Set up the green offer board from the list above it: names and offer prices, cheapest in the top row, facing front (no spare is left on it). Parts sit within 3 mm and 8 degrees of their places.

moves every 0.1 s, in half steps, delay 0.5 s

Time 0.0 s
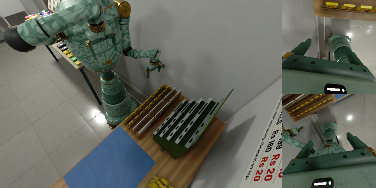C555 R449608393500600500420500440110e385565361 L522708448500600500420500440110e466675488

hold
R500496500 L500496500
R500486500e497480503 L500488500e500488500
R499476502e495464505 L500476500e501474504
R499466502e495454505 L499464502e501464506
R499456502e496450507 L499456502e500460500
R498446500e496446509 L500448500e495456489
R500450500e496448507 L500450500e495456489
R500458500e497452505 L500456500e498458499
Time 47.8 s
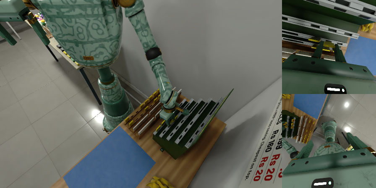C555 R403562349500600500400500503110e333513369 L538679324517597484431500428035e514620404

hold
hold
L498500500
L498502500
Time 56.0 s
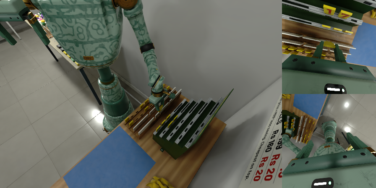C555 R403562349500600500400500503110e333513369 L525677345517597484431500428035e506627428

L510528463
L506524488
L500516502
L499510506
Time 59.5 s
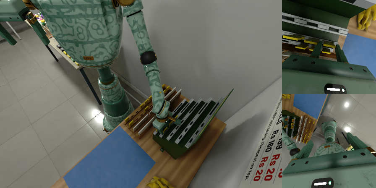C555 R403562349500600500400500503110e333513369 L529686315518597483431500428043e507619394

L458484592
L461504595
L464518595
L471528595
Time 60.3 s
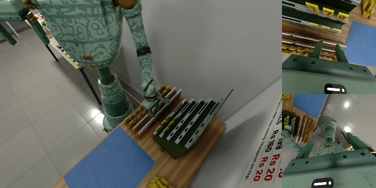C555 R403562349500600500400500503110e333513369 L515675340518597482431500428043e501628420

L484562582
L485570577
L484574572
L488578564
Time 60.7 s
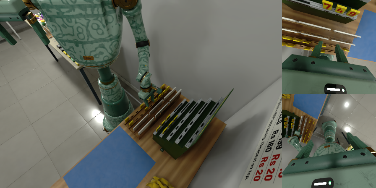C555 R403562349500600500400500503110e333513369 L509684361518597483431500428043e499627441

L492580553
L494576536e505502495
L497568521
L498556511
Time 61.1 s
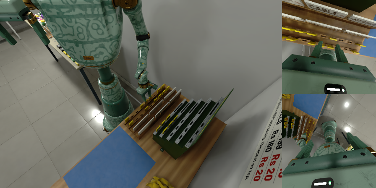C555 R403562349500600500400500503110e333513369 L506699379518597483431500428043e499623456

L497542505
L499528502
L500520498
L500514500
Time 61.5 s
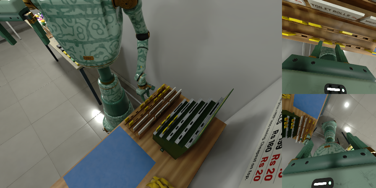C555 R403562349500600500400500503110e333513369 L504716389518597483431500428043e499622458

L500508498
hold
hold
hold
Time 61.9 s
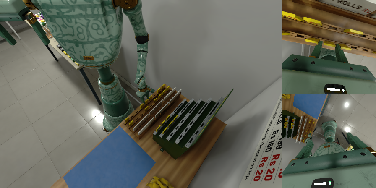C555 R403562349500600500400500503110e333513369 L504725390518597483431500428043e498624454

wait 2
L500500500500502500460
L500500500500502500460
L500498500500500500463
hold
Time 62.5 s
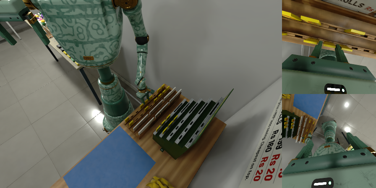C555 R403562349500600500400500503110e333513369 L504727390518597483431500428043e498624452

L500490502
L499472502
L506448492
L520428479
L535418463e530488507
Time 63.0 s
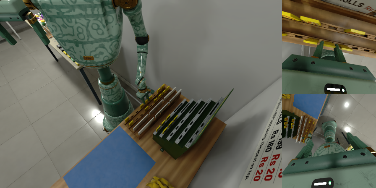C555 R403562349500600500400500503110e333513369 L504726389517597483430500428035e498624452

L542416453
L547418446
L552422441
L554424434
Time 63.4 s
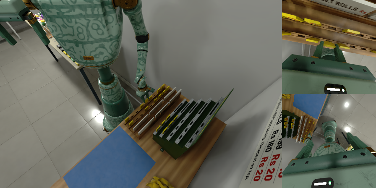C555 R403562349500600500400500503110e333513369 L504720389517597483430500428035e499623456

L556428432
L555430430e538502442
L555432430
L557436427
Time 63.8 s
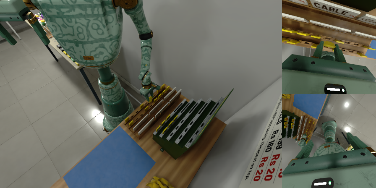C555 R403562349500600500400500503110e333513369 L513702380517597483430500428035e505621456

L558442425
L560446424
L562448422
L561454420
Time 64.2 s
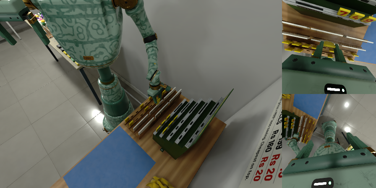C555 R403562349500600500400500503110e333513369 L525686365517597483430500428035e513622446

L564460421
L558474431
L545494444
L529508465
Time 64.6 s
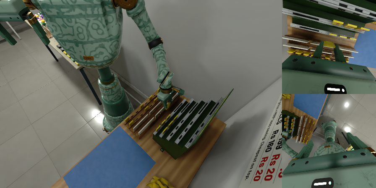C555 R403562349500600500400500503110e333513369 L538673348517597483430500428035e520621429

L511516485
L500516498
L496512501
hold
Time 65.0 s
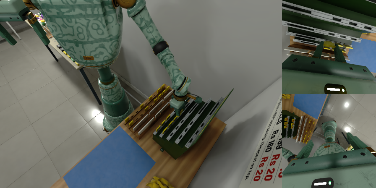C555 R403562349500600500400500503110e333513369 L552664331517597484430500428035e525615410

L498504500
hold
hold
hold
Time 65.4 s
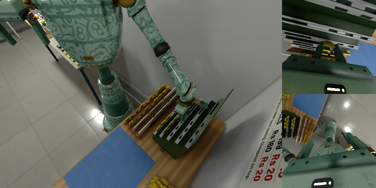C555 R403562349500600500400500503110e333513369 L556667326517597483430500428035e526613405

hold
L500502500
L500504500
L498506500
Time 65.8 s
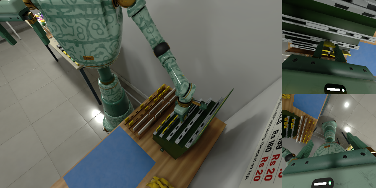C555 R403562349500600500400500503110e333513369 L555668326517597483430500428035e525613405

L498510500
L500510500
L500510500
L498510500
L498510500
L500510500
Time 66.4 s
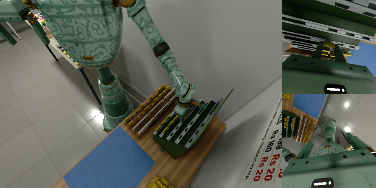C555 R403562349500600500400500503110e333513369 L555669326517597483430500428035e525613405

L500508500
hold
hold
hold
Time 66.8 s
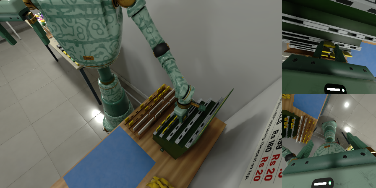C555 R403562349500600500400500503110e333513369 L555672326517597483430500428035e525614405

L498504500500500502514
L498502500500500502508
L500500500500500500500
hold
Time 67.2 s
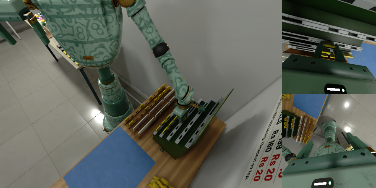C555 R403562349500600500400500503110e333513369 L555673326518597483430500428035e525614404

hold
L499496502
L494480508
L486466518
L476464536
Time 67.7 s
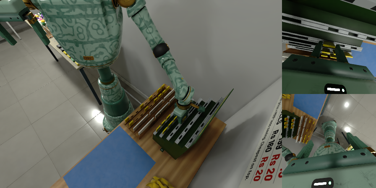C555 R403562349500600500400500503110e333513369 L555673326517597483430500428043e525614404

L465474560
L455496578
L449518590
L452534593
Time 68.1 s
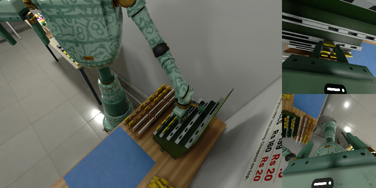C555 R403562349500600500400500503110e333513369 L554672326517597483430500428043e525614405

L458544592
L458552592
L459556590
L462560585
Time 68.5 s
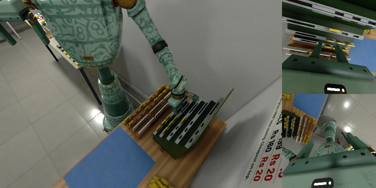C555 R403562349500600500400500503110e333513369 L547667338517597483430500428043e524618419

L463564580
L464570576
L468574573
L469580569
